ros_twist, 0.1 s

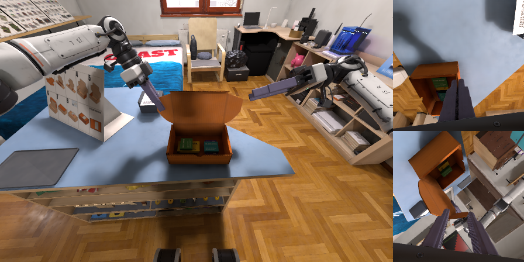R 542 -190 235, -6 96 -29, -67 17 72, 41. L 587 139 154, -10 -40 -91, 99 0 -11, 2. Base. Head 0 46. Camera 150 0 471, 69 0 -72, 0 -100 0

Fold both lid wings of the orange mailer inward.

right_twist: {linear: {x: 0.038, y: -0.037, z: 0.008}, angular: {x: -0.83, y: -0.54, z: 0.54}}
right_gripper: {position: 0.037}
left_twist: {linear: {x: 0.000, y: 0.000, z: 0.000}, angular: {x: 0.00, y: 0.00, z: 0.00}}
left_gripper: {position: 0.000}
cmd_vel: {linear: {x: 0.000, y: 0.000}, angular: {z: 0.00}}
head: {pan: 0.00, tilt: 0.00}
